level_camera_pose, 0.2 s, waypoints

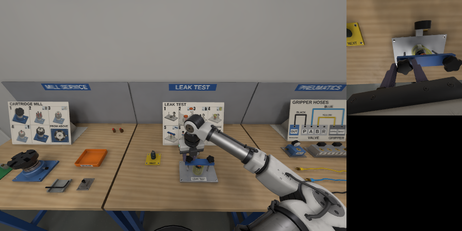R 80 512 361, -1 100 1, 99 1 15, 38. Base. Head 0 35. Camera 628, 0 57 82, 100 0 0
R520628340499600501599501515038 B500500500 E500500

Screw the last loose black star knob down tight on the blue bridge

R520628340499600500592501462030
